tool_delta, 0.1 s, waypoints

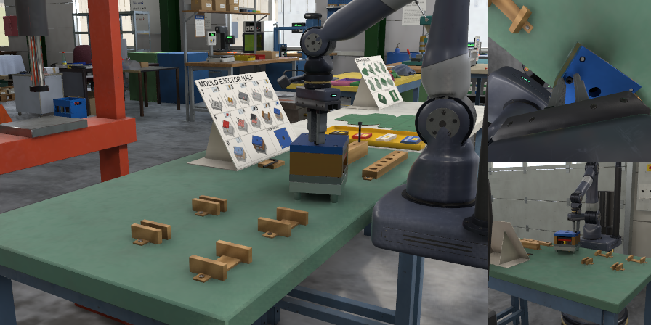R 171 245 1264, 0 100 1, -53 -1 85, 19. Base. Camera 1252, 0 23 97, 100 1 0

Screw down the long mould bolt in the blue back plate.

R500500501500500447500 B500501500
